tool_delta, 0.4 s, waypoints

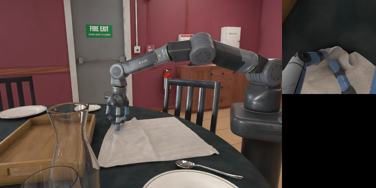R -123 332 907, -10 99 -2, 98 11 14, 9, tips 0 -13 147, 115 0 129, 0 12 146, -114 0 129. Camera 347, 0 21 98, 100 2 0

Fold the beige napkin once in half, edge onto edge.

R503500479495501533530t500488500i500500500m501516501r499500500
